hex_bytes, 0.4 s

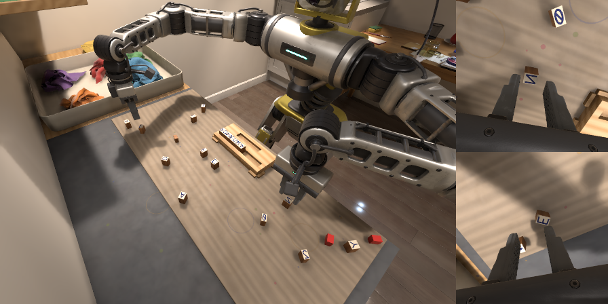R -310 429 580, 0 100 0, 44 0 -90, 32. L 164 446 275, 0 100 1, -70 -1 72, 31. Base. Camera 513, 1 73 68, 100 -2 0

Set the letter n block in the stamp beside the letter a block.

68366C8A88077FF60CB54800800800800800800B7F800800800
